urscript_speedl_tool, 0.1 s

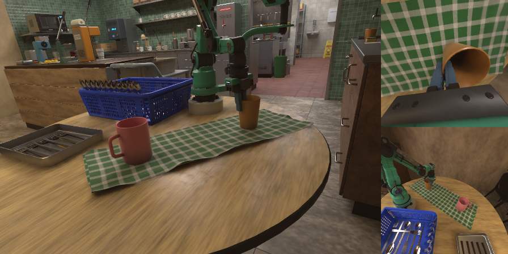R 140 200 657, 9 99 5, 88 -10 46, 4. Camera 278, -3 36 93, 100 8 0

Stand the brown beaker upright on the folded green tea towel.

speedl(in_tool([0.000, 0.000, 0.000, 0.00, 0.00, 0.00]), a=5)
rq_move(148)
